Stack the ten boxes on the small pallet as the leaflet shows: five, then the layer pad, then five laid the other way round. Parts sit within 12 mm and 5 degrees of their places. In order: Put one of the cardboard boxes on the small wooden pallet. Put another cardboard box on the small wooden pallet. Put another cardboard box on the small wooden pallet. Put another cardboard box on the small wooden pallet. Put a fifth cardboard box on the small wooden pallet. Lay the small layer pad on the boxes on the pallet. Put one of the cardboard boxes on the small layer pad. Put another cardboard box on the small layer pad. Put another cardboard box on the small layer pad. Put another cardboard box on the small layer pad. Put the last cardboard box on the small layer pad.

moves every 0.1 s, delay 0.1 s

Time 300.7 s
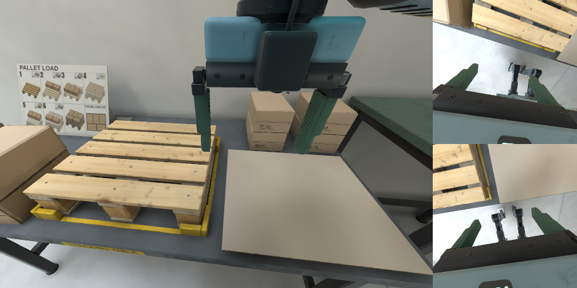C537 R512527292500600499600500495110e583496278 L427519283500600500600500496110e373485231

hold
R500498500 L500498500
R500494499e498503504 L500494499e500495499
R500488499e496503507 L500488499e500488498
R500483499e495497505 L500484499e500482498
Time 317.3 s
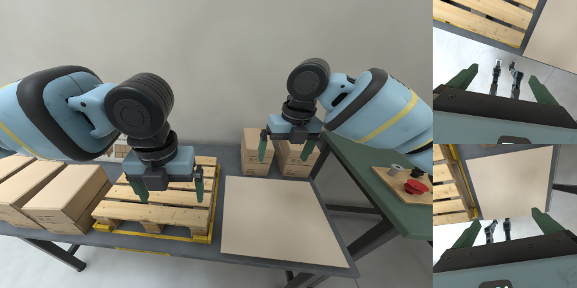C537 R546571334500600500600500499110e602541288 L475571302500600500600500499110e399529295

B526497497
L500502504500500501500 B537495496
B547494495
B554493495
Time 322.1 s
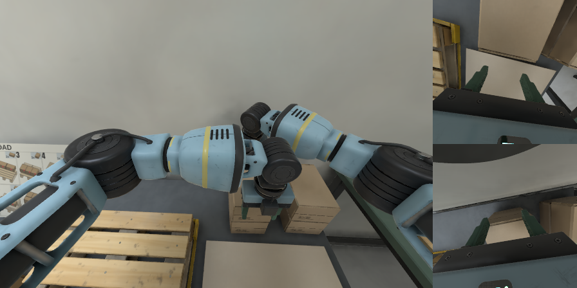C537 R530602369501596526600500498070e580549296 L528602308499600501600501498070e452543302

R500519499504500500500 L499516500
R500515493 L500520500
R500507490e509500497 L500521500
R500507489 L500518500
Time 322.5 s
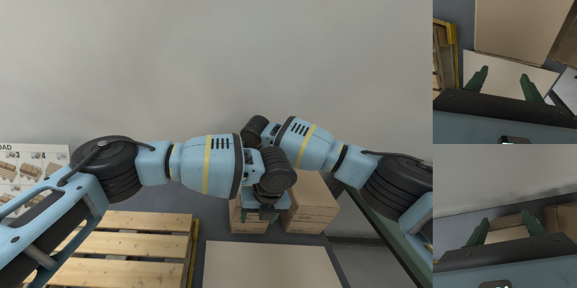C537 R530608369501594535600500498070e583552295 L528609308499600500600501498070e452547302

R500507490 L500516500
R500510494494500500500 L500510500
R500514498489500500500 L500504500
R500517498484500500500
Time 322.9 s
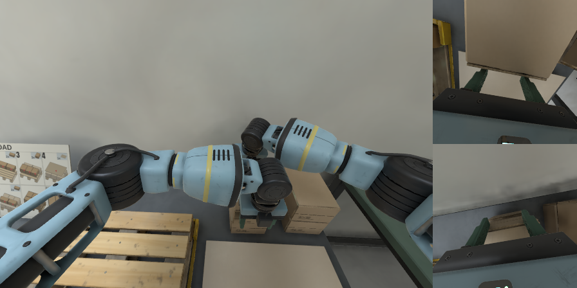C537 R530609367501595531600500498070e582552295 L528616308499600500600501498070e452551302

R500517497481500500500
R500515496482500500500 L500500501
R500513495485500500500 L500500502
R500513493490500499500 L501501506
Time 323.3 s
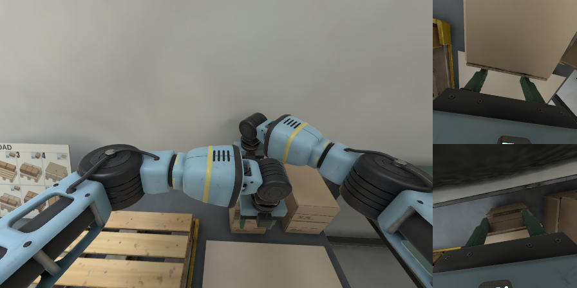C537 R529613366499600510600501498070e572553297 L528616308499600501600501498070e452551302

R501512490495500499500 L501501510
R501512486 L501501511
R501512487 L501501511
R500512487 L501501512
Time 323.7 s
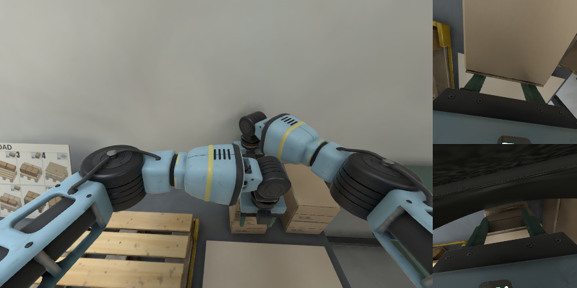C537 R530613364499600502600501498070e570553298 L528616310499600500600501499070e453552302

hold
hold
hold
R499504488 L499496512
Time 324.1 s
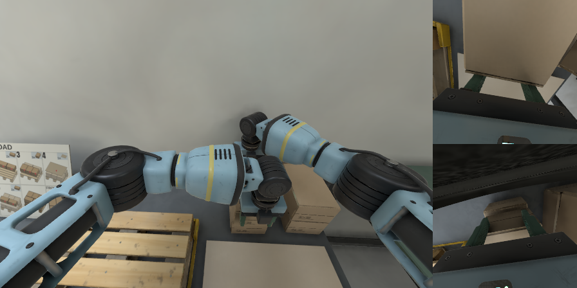C537 R530613364499600503600501497070e571553297 L529616310499600499600501499071e454552302

R498496488497501499500 L496492512501503500500
R493490488497505499500 L484488512501507500500
R487485488498510499500 L470485512502511500500e471486506
R481488486498514500500 L459487512502515500500
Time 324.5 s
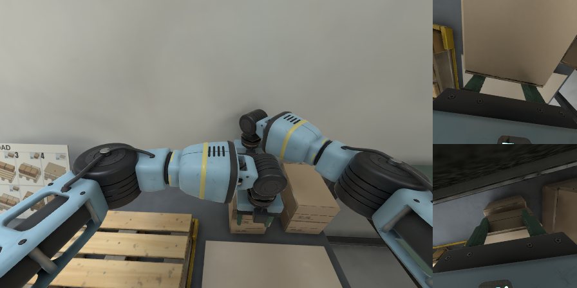C537 R529610363500600502600501491070e571552297 L524614309499600499600501492071e450551302

R479493485498516500500e495495501 L455489513501517500500
R478495484498516500500e494496501 L454491515501518500500
R476495483498516501500e494498501 L455491515501518500500
R474496481498516501500 L455492515501517500500
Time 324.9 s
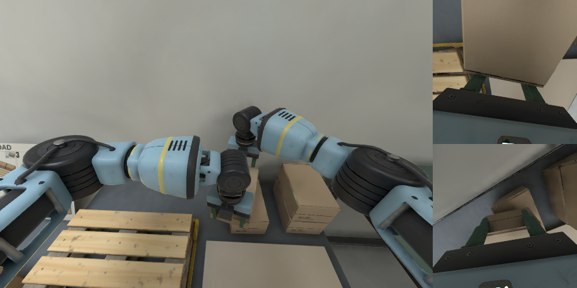C537 R524607361501600502593500464070e569550297 L505611310499600500594501466071e432547304

R473497480498516501500 L457493515501517500500
R472497479498515502500 L459494516501517500500
R471498479498515502500 L460494516500517500500
R470498478498515502500 L461494516500517499500e464492488
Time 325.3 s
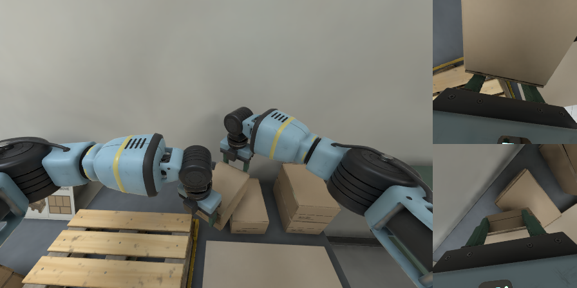C537 R517607357501600502580500440070e567551298 L485610313499600500581501441071e413546301

R468497477499515502500 L462494516500517499500
R467497477499515502500 L463493516501517499500
R466496477499515503500e490499500 L465493516501517499500
R466496477499515503500e489498500 L466494516500517499500
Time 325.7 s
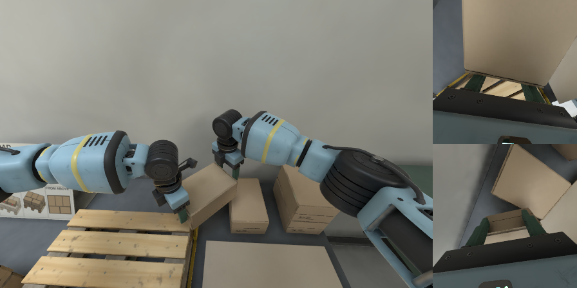C537 R508607351502600501560499420070e564552298 L466610317499600500561501421071e396544294

R465496477500515502500 L468494516500517499500
R464496476500516502500 L469494516500517500500
R463496476500516503500 L470494516500517500500
R462496477501516503500 L472494516500517499500
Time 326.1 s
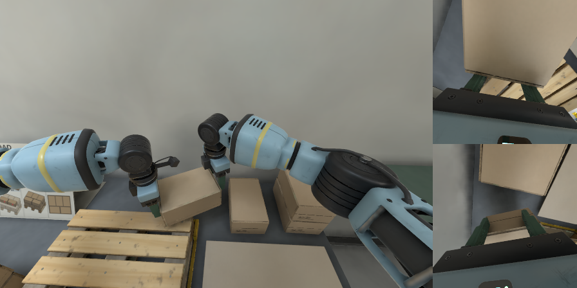C537 R499606344502600500536499407070e560552298 L449609323498600500538501407071e384543286

R461496477501516503500 L473495515500517499500
R460495477501516503500 L475495514499517499500e490495491
R460495477501515502500 L477495514499517499500
R464495481501513502500e478497497 L483494511499515500500
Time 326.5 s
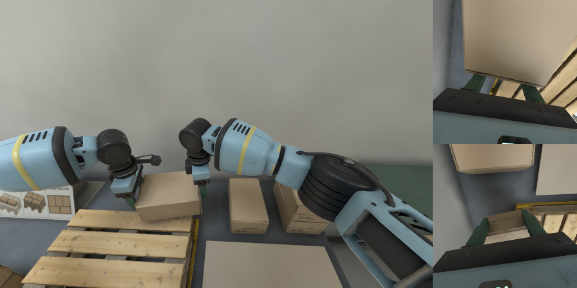C537 R485606335502600499507499400070e550553297 L431609330499600501508501400071e375542278

R470495485501509503500e481496498 L490495508499511500500
R479495491501504503500 L500496505499506499500
L507496501
R489496496
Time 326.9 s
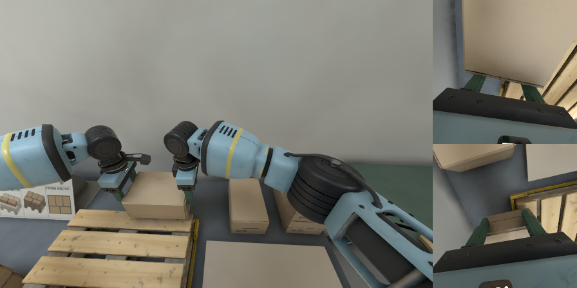C537 R480606332502600499496499400070e547553296 L426609332499600501498501400071e374542277

hold
B499500500
B490500500
B475500500
B461500499
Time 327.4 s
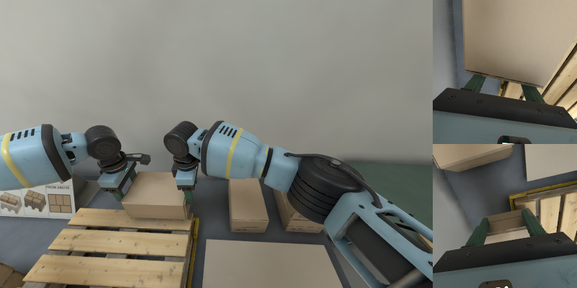C538 R480607331502600498496498400070e547553294 L426609332499600500498500400071e374542275

B453501499
B453501499
B462500499
B477500500
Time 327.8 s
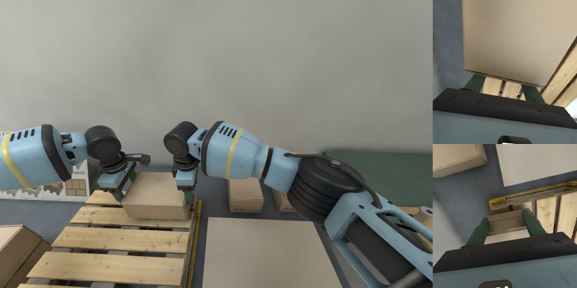C537 R480606332502600499496499400070e547553297 L426608333499600501498501400071e374542278

hold
hold
hold
hold
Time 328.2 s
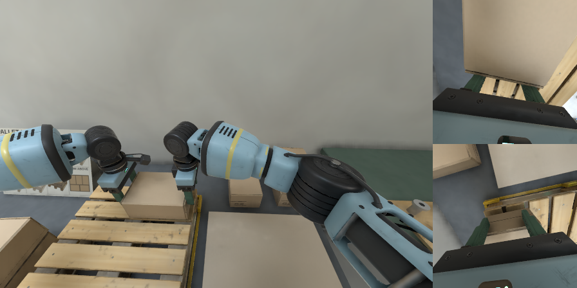C537 R480606331502600499496499400070e547553296 L426609332499600501498501400071e374542276

hold
hold
hold
R490498495501500502500 L510499500499502499500
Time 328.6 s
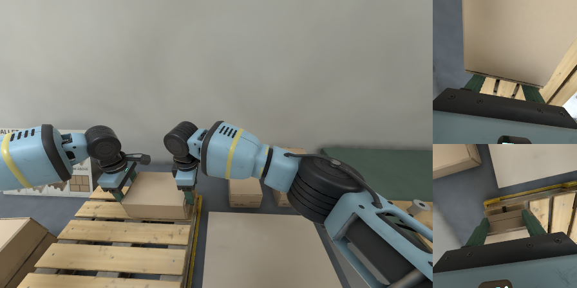C537 R480606332502600499496499400070e547553296 L426608332499600501498501400071e374542277

R491500493502501502500 L511501499
R491504494 L511504499499502499500
R490506495 L510507499
R489505496 L510506499
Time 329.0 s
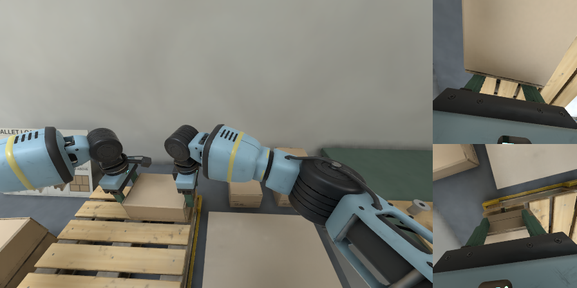C537 R480609330501600499494499400070e548555296 L426612332499600501495501400070e374544277

R490502497 L510503499
R490501497
L511499500
hold
hold
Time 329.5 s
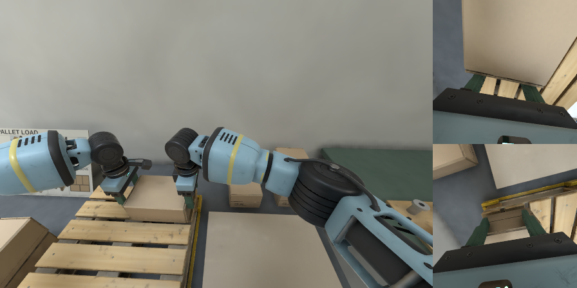C537 R480610331501600500494500400070e548556296 L426613333499600501495501400070e374544277

R494503497 L507499500
R498504497 L503498500
R502503497 L499493500
R507497497 L495485500
R509481499 L495472500
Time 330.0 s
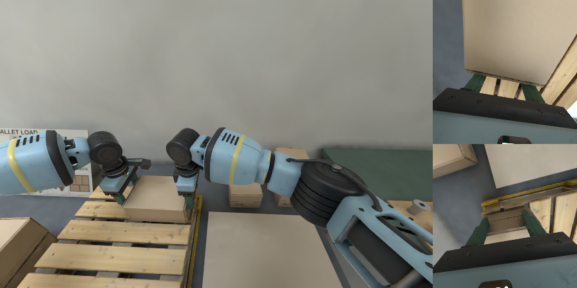C537 R480610330500600500495500400070e550556296 L426611332500600501495501400070e373543276

R507465502500498500500 L500463499499498501500
R513468507500494500500 L510468494499494500500
R521479512500489499500 L521480490498489500500e507488507
R527489517500485499500 L530490487497485500500
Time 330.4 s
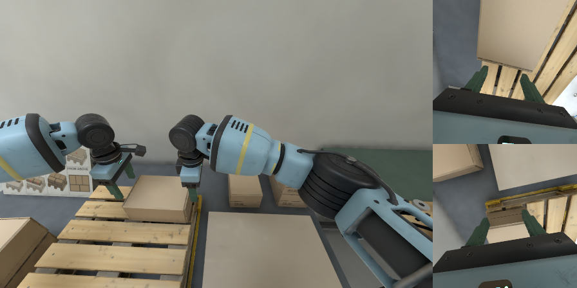C537 R486598332500600500502500400070e555550298 L428598331500600499502499400070e374538277

R531496520500483500500 L536496485496483499500
R531500520499483500500 L538500484496483499500
R530499519499482500500e518494501 L540499485496483499500
R529498519500482500500 L541499485496482498500e520497517
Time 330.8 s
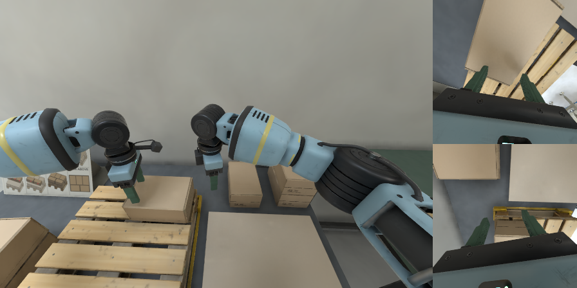C537 R497597339500600500524500403070e562549298 L441596325501600495524495403070e379538282

R528498519500483500500 L542499485497482498500
R526498518500482500500 L543498486497482498500
R525499518500482500500 L545499487497482497500
R524499517500482500500 L545500488497482497500e526498516
